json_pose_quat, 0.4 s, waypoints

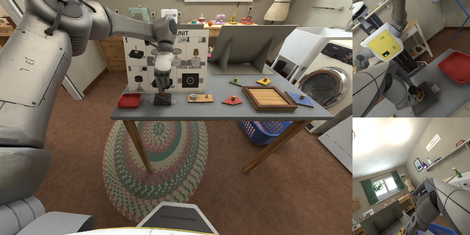R 335 -562 1106, 86 44 -26, 51 -76 40, 71, tips 9 -10 133, 17 108 136, 7 47 80, -11 44 71. L 606 110 880, 1 2 -100, 100 1 1, 11, tips 15 -31 134, 16 -69 135, 7 -49 68, -11 -46 60. Base. Head 5 46. Camera 134 4 1179, 69 6 -72, 8 -100 0
{"right": {"position": [0.335, -0.562, 1.106], "rotation": [0.013, -0.713, -0.345, -0.610], "gripper": 0.071, "thumb": [0.009, -0.010, 0.133], "index": [0.017, 0.108, 0.136], "middle": [0.007, 0.047, 0.080], "ring": [-0.011, 0.044, 0.071]}, "left": {"position": [0.606, 0.110, 0.880], "rotation": [0.004, -0.702, -0.712, -0.008], "gripper": 0.011, "thumb": [0.015, -0.031, 0.134], "index": [0.016, -0.069, 0.135], "middle": [0.007, -0.049, 0.068], "ring": [-0.011, -0.046, 0.060]}, "base": [0.000, 0.000, 0.000], "head": [0.080, 0.800]}

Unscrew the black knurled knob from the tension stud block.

{"right": {"rotation": [0.012, -0.714, -0.345, -0.609], "gripper": 0.072, "index": [0.017, 0.112, 0.134], "middle": [0.007, 0.047, 0.081]}, "left": {"position": [0.606, 0.111, 0.880], "rotation": [0.000, -0.352, -0.936, 0.000], "gripper": 0.000, "thumb": [0.016, -0.048, 0.129], "index": [0.019, -0.052, 0.129], "ring": [-0.011, -0.045, 0.061]}}
